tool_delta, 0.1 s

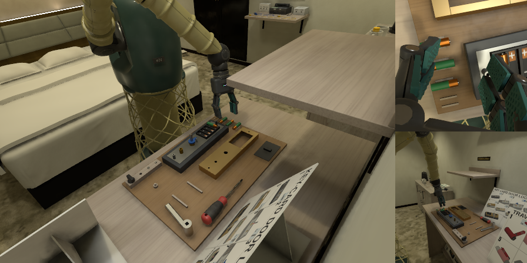R 72 522 806, 8 97 -24, -94 -1 -35, 61. Base. Camera 620, -6 61 79, 100 9 0

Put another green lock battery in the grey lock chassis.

R492477513510500465500 B500500500
